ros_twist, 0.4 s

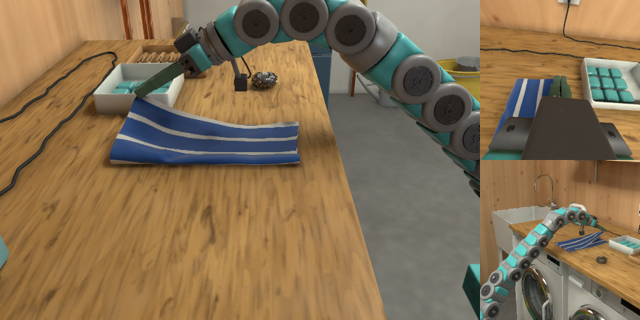R 855 16 982, 86 -1 -51, 0 -100 0, 1. Camera 641 753 1269, 6 -86 -50, -100 -5 -3

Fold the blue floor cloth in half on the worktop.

twist: {linear: {x: 0.011, y: -0.017, z: -0.027}, angular: {x: 0.00, y: 0.03, z: 0.00}}
gripper: {position: 0.000}
